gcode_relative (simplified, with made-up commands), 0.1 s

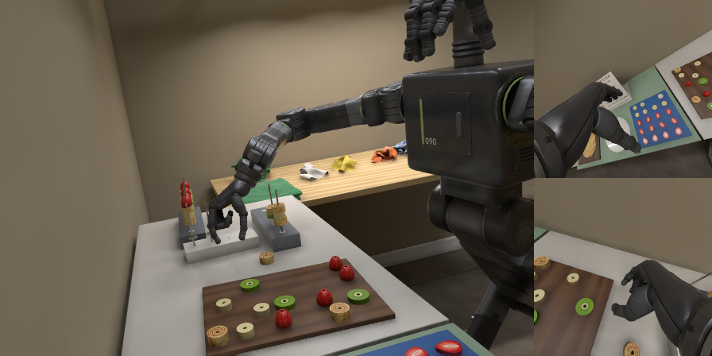R 553 -194 115, 11 36 -93, 96 -29 0, 26, tips 15 18 124, 15 76 125, 6 44 74, -10 40 66, -22 39 60. L 362 328 484, 0 0 -100, -100 1 0, 96, tips 15 12 123, 21 -106 124, 4 -106 125, -13 -107 122, -28 -104 102. Base. Camera 785 761 480, -33 -91 -23, -92 37 -13

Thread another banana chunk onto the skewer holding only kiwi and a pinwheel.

T1 G91 G1 X10.9 Y18.8 Z-6.5 A0.0 B0.2 C0.3 S26.0
